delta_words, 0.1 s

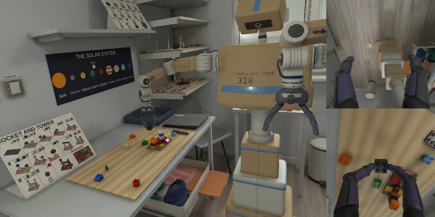R -142 506 1390, -1 100 1, 99 1 -15, 26, tips 0 -21 146, 0 22 146. L 398 311 698, 0 100 0, -88 0 47, 126, tips 0 75 146, 0 -74 147. Base. Camera 591, -3 27 96, 100 10 0

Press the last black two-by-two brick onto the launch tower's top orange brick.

R right 12 up 13 near 61 tipnear 1 cw 7 close 15t500511496i500483494 L right 0 B500500500
